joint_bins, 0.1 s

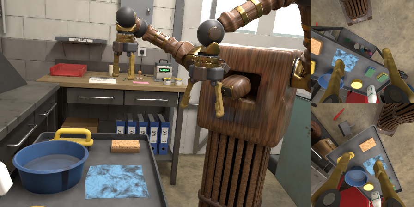R joints 154 66 42 113 -66 -92 38, 382 -368 1120, 1 0 -100, 1 100 0, 65. L joints 146 -8 38 92 -18 -57 46, 430 -7 1079, 0 0 -100, 0 100 0, 100. Torso joints 414. Camera 1073 293 1265, -78 -57 -25, -60 80 8

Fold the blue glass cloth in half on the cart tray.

118 117 127 127 128 142 143 130 128 128 128 128 128 128 128 255 128
